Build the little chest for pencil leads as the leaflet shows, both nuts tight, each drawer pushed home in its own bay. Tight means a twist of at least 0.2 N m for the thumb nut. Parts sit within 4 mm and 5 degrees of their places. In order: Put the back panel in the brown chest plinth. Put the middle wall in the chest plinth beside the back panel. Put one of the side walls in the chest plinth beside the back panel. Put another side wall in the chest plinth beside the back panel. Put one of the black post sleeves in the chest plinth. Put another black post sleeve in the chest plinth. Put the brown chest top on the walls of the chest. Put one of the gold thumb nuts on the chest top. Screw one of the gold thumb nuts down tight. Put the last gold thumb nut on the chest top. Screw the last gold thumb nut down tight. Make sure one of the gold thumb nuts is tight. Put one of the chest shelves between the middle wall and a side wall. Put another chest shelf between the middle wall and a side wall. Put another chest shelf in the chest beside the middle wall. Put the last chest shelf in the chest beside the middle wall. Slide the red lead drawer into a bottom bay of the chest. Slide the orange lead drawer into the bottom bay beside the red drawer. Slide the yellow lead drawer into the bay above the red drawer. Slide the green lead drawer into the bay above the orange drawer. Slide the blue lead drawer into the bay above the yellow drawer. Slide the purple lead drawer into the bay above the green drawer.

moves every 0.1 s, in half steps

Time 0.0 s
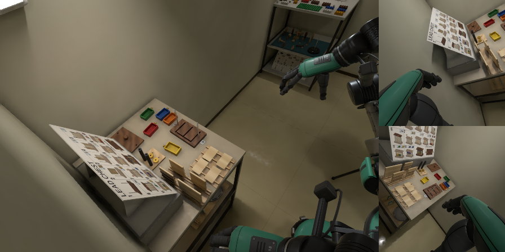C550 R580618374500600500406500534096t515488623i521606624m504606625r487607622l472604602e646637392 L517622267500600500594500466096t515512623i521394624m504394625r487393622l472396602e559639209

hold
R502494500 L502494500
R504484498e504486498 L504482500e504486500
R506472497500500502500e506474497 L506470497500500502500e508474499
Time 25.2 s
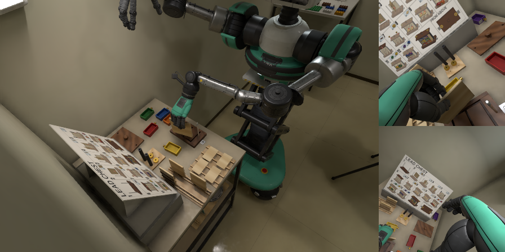C550 R459568420500600500432500427096t515488623i521606624m504606625r487607622l472604602e477585491 L473681406500600501566500575000t520457623i522441624m504446621r488433622l472432609e563631380

hold
hold
hold
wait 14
L502500500500502500500
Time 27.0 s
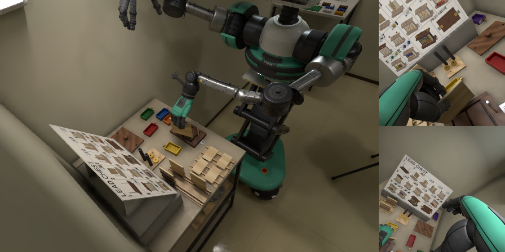C550 R459568420500600500432500427096t515488623i521606624m504606625r487607622l472604602e477585491 L473681406500600500566500575000t520457623i522441624m504446621r488433622l472432609e563630380

L502500500500506500500
L502502502500510502500
L502502502502512502500
L502504500502514502500
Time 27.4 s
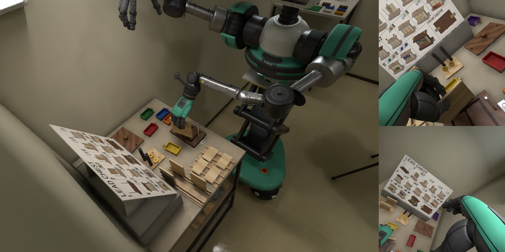C550 R459568420500600500432500427096t515488623i521606624m504606625r487607622l472604602e477585491 L473682407499600501571500571000t520457623i522441624m504446621r488433622l472432609e564630378

L502504500502516504500
L502504500502516504500
L502502498502516502500
L502502500502514502500
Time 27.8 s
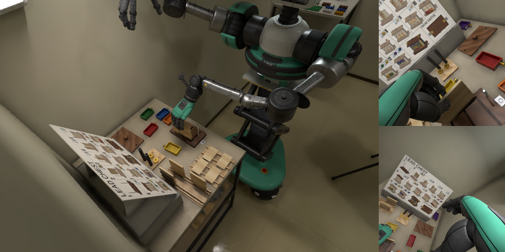C550 R459568420500600500432500427096t515488623i521606624m504606625r487607622l472604602e477585491 L473683406498600503579500562000t520457623i522441624m504446621r488433622l472432609e567631374

L502504500502512504500
L502508500500510502500
L502512500500506500500
L500512498
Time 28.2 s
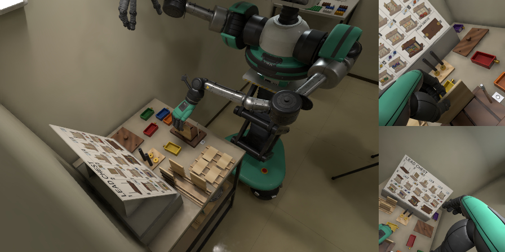C550 R459568420500600500432500427096t515488623i521606624m504606625r487607622l472604602e477585491 L474684406497600504583501556000t520457623i522441624m504446621r488433622l472432609e569632372

L500508498
hold
hold
L500500500
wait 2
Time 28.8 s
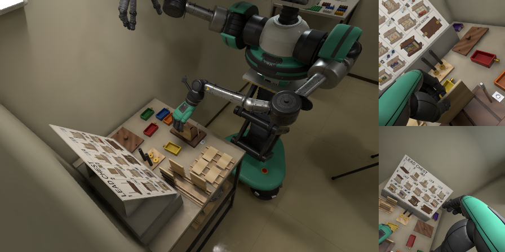C550 R459568420500600500432500427096t515488623i521606624m504606625r487607622l472604602e477585491 L474686406497600504583501556000t520457623i522441624m504446621r488433622l472432609e569633372

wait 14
L500502500
L500504500500502500500
L500504500
hold
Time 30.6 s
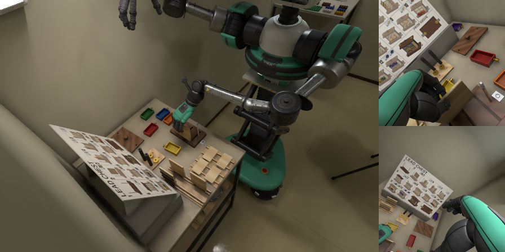C550 R459568420500600500432500427096t515488623i521606624m504606625r487607622l472604602e477585491 L474687406497600504583500555000t520457623i522441624m504446621r488433622l472432609e569633372

L500500500
L500500500
L500502500
L500502500
L500502500
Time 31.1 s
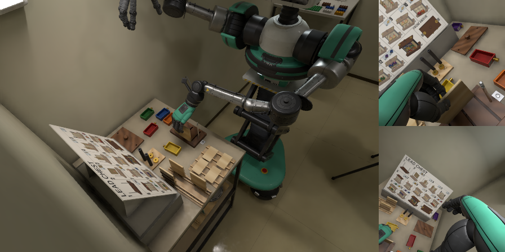C550 R459568420500600500432500427096t515488623i521606624m504606625r487607622l472604602e477585491 L473687406497600504583500555000t520457623i522441624m504446621r488433622l472432609e569634372

L500502500
L500502500
hold
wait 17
L500502500
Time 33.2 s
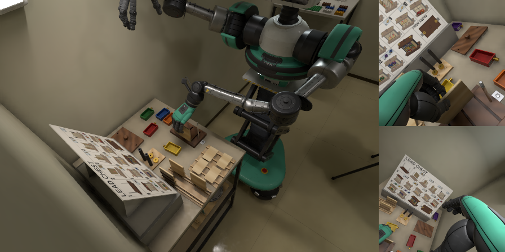C550 R459568420500600500432500427096t515488623i521606624m504606625r487607622l472604602e477585491 L473688406497600504583501555000t520457623i522441624m504446621r488433622l472432609e569634372

L500504500
hold
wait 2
L502500500
L502502500
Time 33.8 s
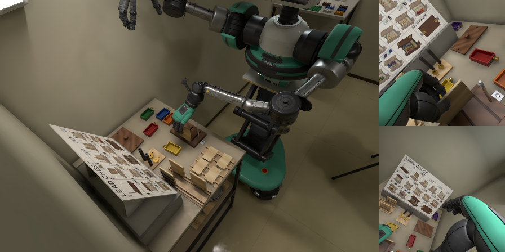C550 R459568420500600500432500427096t515488623i521606624m504606625r487607622l472604602e477585491 L473688406497600504583501555000t520457623i522441624m504446621r488433622l472432609e569634372

hold
L500502500
hold
hold
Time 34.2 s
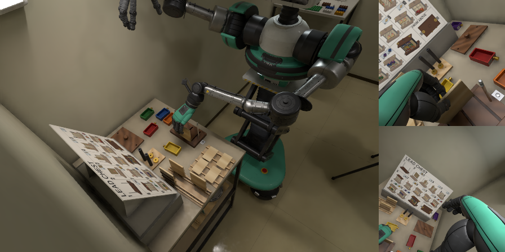C550 R459568420500600500432500427096t515488623i521606624m504606625r487607622l472604602e477585491 L473689406497600504583501555000t520457623i522441624m504446621r488433622l472432609e569635372

hold
L500500502
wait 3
L502502500
L502504500
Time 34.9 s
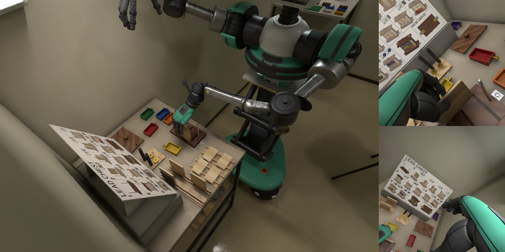C550 R459568420500600500432500427096t515488623i521606624m504606625r487607622l472604602e477585491 L473690406497600504583501555000t520457623i522441624m504446621r488433622l472432609e569635373

hold
hold
L500504500
L500506498
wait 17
L500508500
L500510500
hold
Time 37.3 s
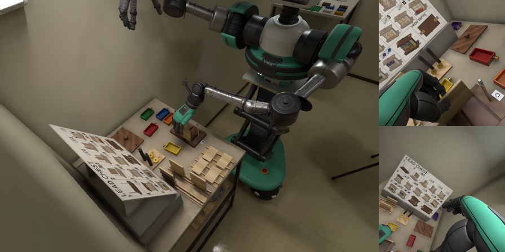C550 R459568420500600500432500427096t515488623i521606624m504606625r487607622l472604602e477585491 L473690406496600504583501555000t520457623i522441623m504446621r488433622l472432609e569635373

hold
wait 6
L502506500
L502502500e500494498
L500500500
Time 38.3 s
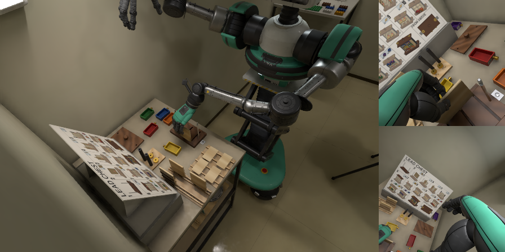C550 R459568420500600500432500427096t515488623i521606624m504606625r487607622l472604602e477585491 L473690406497600504583501555000t520457623i522441623m504446621r488433622l472432609e569635372

L500496500
hold
hold
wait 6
L500502502
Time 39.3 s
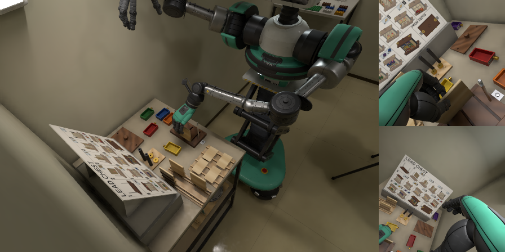C550 R459568420500600500432500427096t515488623i521606624m504606625r487607622l472604602e477585491 L473689406497600504583501555000t520457623i522441623m504446621r488433622l472432609e569634372

L500504502
L500504500
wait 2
Lt501478489i499512495m501508496
Lt500492497i500504499m500503499
Lt500501500i500499500m500499500r500499500l500499500
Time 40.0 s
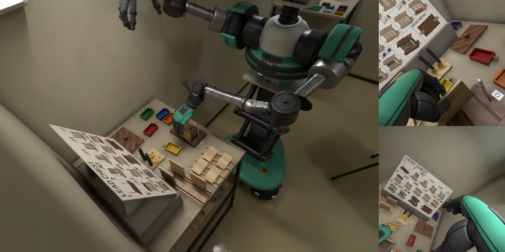C550 R459568420500600500432500427096t515488623i521606624m504606625r487607622l472604602e477585491 L473690406497600504583501555000t521458623i522441624m504445621r488433622l472432609e569634373

Lt500501500i500499500r500498500l500498500
Lt500501500i500498500m500498500r500497500l500497500
Lt500502500i500498500m500498500r500497500l500497500
Lt499508500i500494500m500493501r500495500l500495500
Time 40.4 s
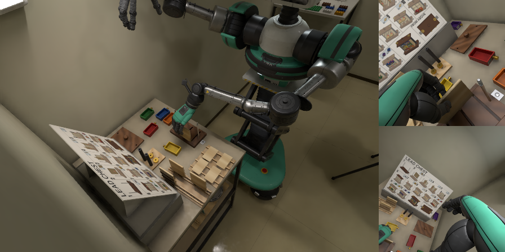C550 R459568420500600500432500427096t515488623i521606624m504606625r487607622l472604602e477585491 L473690406497600504583501555005t521461623i522438624m504443621r488430622l472428609e569634373

Lt497516501i499488501m500487503r500492500l500492500
Lt496514501i499490501r500495500l500495500
Lt496510501i499495501m500493503r500499500l500499500
Li500500501m500497502r500503500l500503500
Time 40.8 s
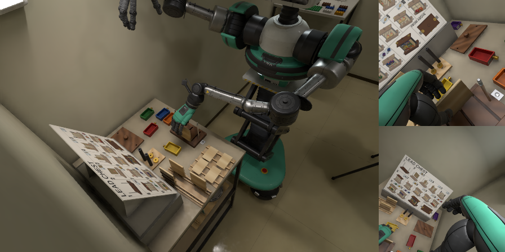C550 R459568420500600500432500427096t515488623i521606624m504606625r487607622l472604602e477585491 L473690406497600504583501555032t516476624i521428625m504430625r488425622l472423609e569634373

Lr500504500l500504500
Lt499501500i500501500m500499500
hold
hold
L500492500
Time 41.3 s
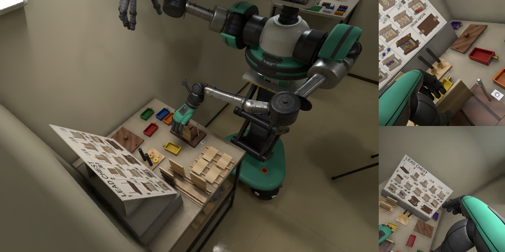C550 R459568420500600500432500427096t515488623i521606624m504606625r487607622l472604602e477585491 L473690406497600504583500555033t515477624i521429625m504429625r488428622l472427609e569634373

L500482498
L500470498
L500462498
L501460494500496500500
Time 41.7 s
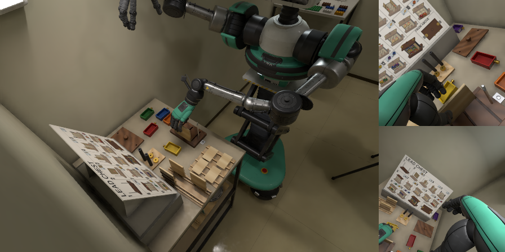C550 R459568420500600500432500427096t515488623i521606624m504606625r487607622l472604602e477585491 L473683406497600504583501555033t515477624i521429625m504429625r488428622l472427609e569632372

L504462485498494498500
L504464479498492496500
L501468474496490497500e496474497
L501472476496490497500
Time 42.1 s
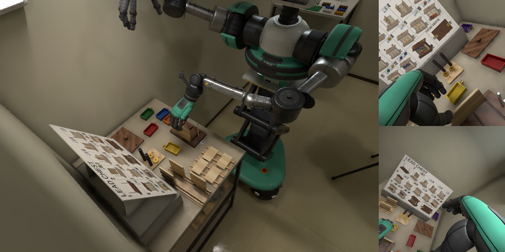C550 R459568420500600500432500427096t515488623i521606624m504606625r487607622l472604602e477585491 L474676401498600501579500561033t515477624i521429625m504429625r488428622l472427609e568628371

L502476480496492497500
L500482484498494496500
L499486488498496498500
hold
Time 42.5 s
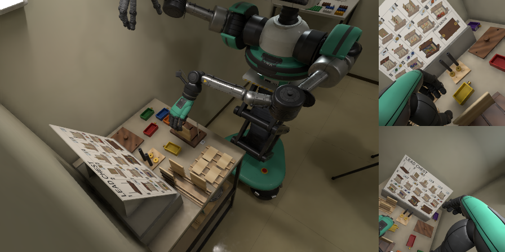C550 R459568420500600500432500427096t515488623i521606624m504606625r487607622l472604602e477585491 L474672398500600499577500564033t515477624i521429625m504429625r488428622l472427609e568625371

hold
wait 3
Lt499504501i499495502m500504498r500501500
Lt500514502i498484502m500517487r500513493l502505499
Lt500526500i496474500m501526469r502529475l505521490
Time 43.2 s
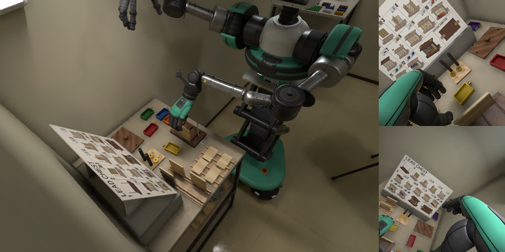C550 R459568420500600500432500427096t515488623i521606624m504606625r487607622l472604602e477585491 L474672398500600499577500564038t515482625i520422627m504436621r488432620l472428609e568625371

Lt500529498i495472497m502522460r503530455l507535469
Lt500522497m502510468r502516458l505527459
Lm501501480r501503472l502512465
Lm500500491r500499488l500500480
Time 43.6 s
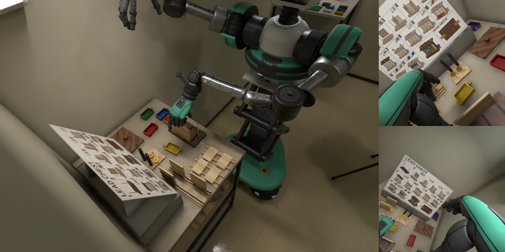C550 R459568420500600500432500427096t515488623i521606624m504606625r487607622l472604602e477585491 L474672398500600499577500564071t515511623i516395624m506457579r490460572l479462568e568625371

Lm500500496
Lr500500498
Lr500500499l501500499
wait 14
R500502500 L502498500
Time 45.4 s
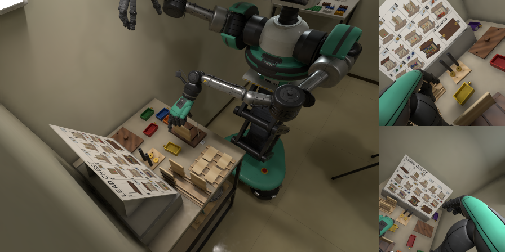C550 R459568420500600500432500427096t515488623i521606624m504606625r487607622l472604602e477585491 L474672398500600499577500564072t515512623i516395624m506457575r490460566l479461560e568625371

R500508498e498512496 L502496500e500504496
R500518498e495522493 Le497510494
R500526498e493530491 Le495516495
R498528498e493534493 Le493518493
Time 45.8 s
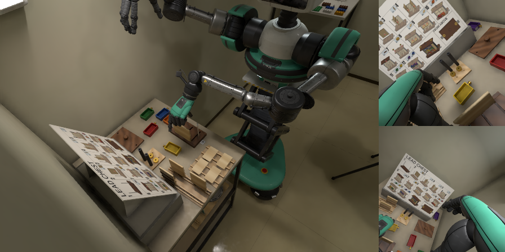C550 R459572419500600500432500427096t515488623i521606624m504606625r487607622l472604602e476590490 L474672398500600499577500564072t515512623i516395624m506457575r490460566l479461560e567627370

R500532500e493538491 L500496500e491520491
R500536500e491542491 Le491524491
R500536500e491542491 L500496500e491524491
R500538500e491542493 Le489524491
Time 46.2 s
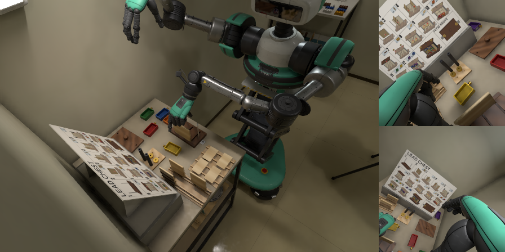C550 R459580419500600500432500427096t515488623i521606624m504606625r487607622l472604602e474599488 L474672397500600499577500564072t515512623i516395624m506457575r490460566l479461560e566632368

R502538500e493542493 L500500502e489528491
R502534502e494536497 Le489526491
R502530502e496530498 Le489522493
R502524502e496524500 L500500500e491518495
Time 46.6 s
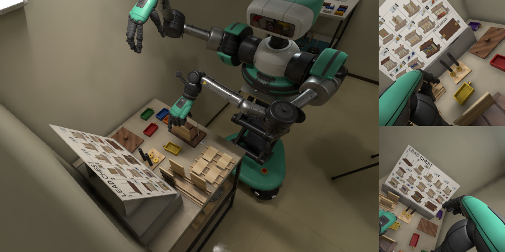C550 R459588419500600500432500427096t515488623i521606624m504606625r487607622l472604602e473607488 L474672397500600499577500564072t515512623i516395624m506457575r490460566l479461560e563638366

R502516504e498516502 Le494514497
R502510504
R502504504
hold
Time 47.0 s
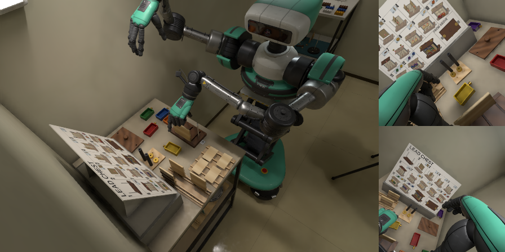C550 R459590420500600500432500427096t515488623i521606624m504606625r487607622l472604602e472610488 L474672397500600499577500564072t515512623i516395624m506457575r490460566l479461560e562639365

hold
hold
hold
L499502490500498500500t500499501i499506502
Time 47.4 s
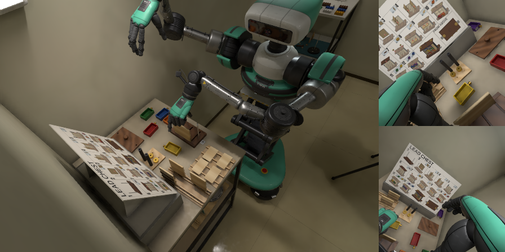C550 R459590420500600500432500427096t515488623i521606624m504606625r487607622l472604602e472610489 L474672397500600499577500564072t515512623i516395624m506457575r490460566l479461560e562640365

L495502478t500493501i499511501e503492492
L490504463500496500500t500488501i500515501e507480489
L486502451500492500500t500486501i500511500e509476489
L486500449502492500500i500510500e509474491
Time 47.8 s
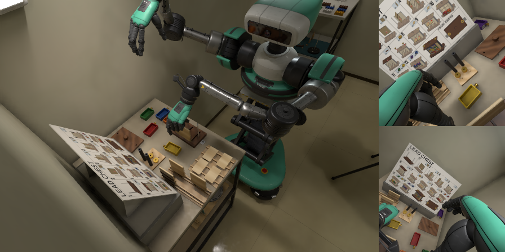C550 R459590420500600500432500427096t515488623i521606624m504606625r487607622l472604602e472610488 L472673390500600499574500567053t515502625i515410625m506457575r490460566l479461560e564636363

L488502449502492500500i500512500
L486500447500492502500t500497498i500511500
L483502446498492500500t500492500i500511500
L483502446500492500500t500488500i500512500
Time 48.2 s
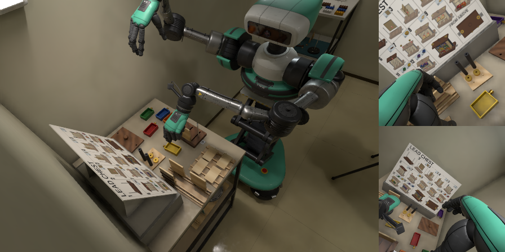C550 R459590420500600500432500427096t515488623i521606624m504606625r487607622l472604602e472610488 L468673378501600500570500571039t515494624i515423626m506457575r490460566l479461560e564635363

L484500450500494500500t500488500i500512500e500494502
L484502448500494500500t500490500i500506500e500486502
L484500448500492502500t500490500i500505500e498482504
L484504448500492502500t500490500
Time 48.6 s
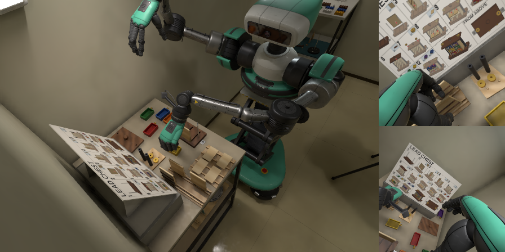C550 R459591420500600500432500427096t515488623i521606624m504606625r487607622l472604602e472610488 L465674367501600500566499575020t515480625i515433626m506457575r490460566l479461560e564633363

L484504448498492502500t500496500
L486512447498492500500t501491498i502511497m500500498r500500499l500500499
L486516449500494500500t500498500i500501500m500499500r500499500
L484520452500494500500t500496499i500503499
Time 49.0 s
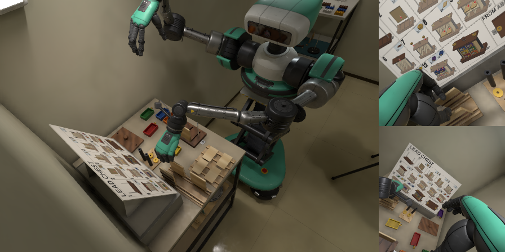C550 R459590420500600500432500427096t515488623i521606624m504606625r487607622l472604602e472610488 L461676356501600500562499578007t516471624i516441624m506457573r490460566l479461559e562634366

L486522453498494502500t501488497i501509497m500500498r500500498l500500498
L488524463498496502500t500501500i500498500m500501500r500501500l500500501
L491524475500496500500t500495499i500503499m500500499r500500499l500500499
L497520488t499505502i499491502m500500501r500500501l500500501
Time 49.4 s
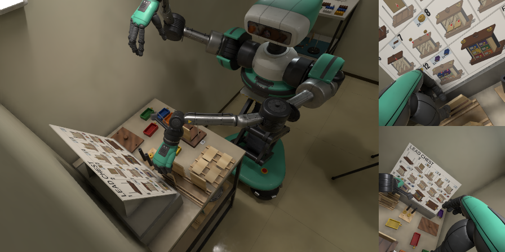C550 R459590420500600500432500427096t515488623i521606624m504606625r487607622l472604602e472610488 L459681347501600500559499580003t516468623i516442624m506457573r490460565l479461559e559637370

L500516496m500500501
L500510500
L500504502
hold
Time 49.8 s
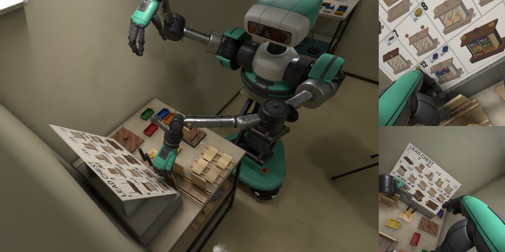C550 R459590420500600500432500427096t515488623i521606624m504606625r487607622l472604602e472610488 L458684347501600500559500581008t515470624i516437625m506457574r490460566l479461559e559638370

hold
hold
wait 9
L500506500
L502514500
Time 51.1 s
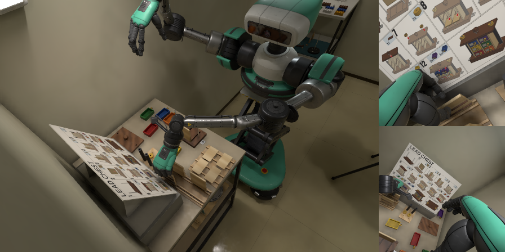C550 R459590420500600500432500427096t515488623i521606624m504606625r487607622l472604602e472610488 L458685347501600500559500581009t515470624i516437625m506457574r490460566l479461559e559638370

L502518500
L502520500
L502516502
L502512502498500500500e504498498
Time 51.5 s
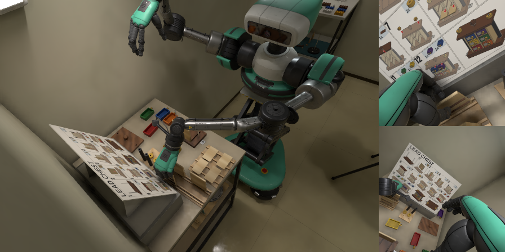C550 R459590420500600500432500427096t515488623i521606624m504606625r487607622l472604602e472610488 L459689347500600500559500581009t515470624i516437625m506457574r490460566l479461559e559641369

hold
hold
R502500500
hold
Lt500497500i499501500
